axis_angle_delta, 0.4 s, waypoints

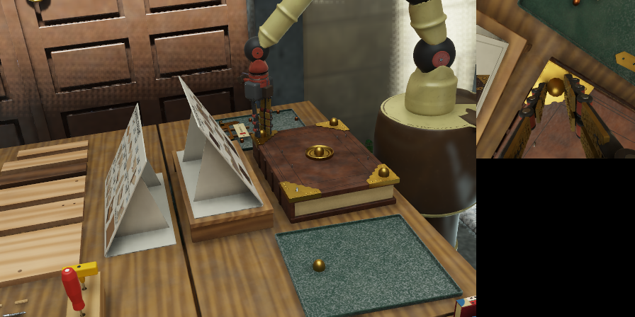R 555 -223 973, 0 1 -100, -93 -36 -1, 28. Base. Camera 1263 1250 1720, -34 -82 -46, -91 42 -7

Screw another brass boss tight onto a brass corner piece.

position: -0.1 0.0 0.0; rotation: 0.00 0.01 -1.00 28.2; gripper: 1.8
base: 0.0 0.0 0.0
